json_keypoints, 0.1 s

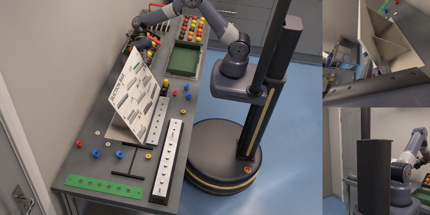R 549 174 182, -28 82 -50, 87 -1 -50, 26. Base. Camera 232 1511 1213, 11 -70 -71, -98 -19 5
{"arm": {"points": [582.3, 75.5, 242.2, 528.7, 173.7, 193.1, 568.5, 173.4, 170.5]}, "base": [0.0, 0.0, 0.000]}

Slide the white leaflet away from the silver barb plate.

{"arm": {"points": [581.2, 78.0, 240.4, 527.7, 176.2, 191.3, 567.5, 175.9, 168.6]}, "base": [0.1, -0.1, 0.000]}
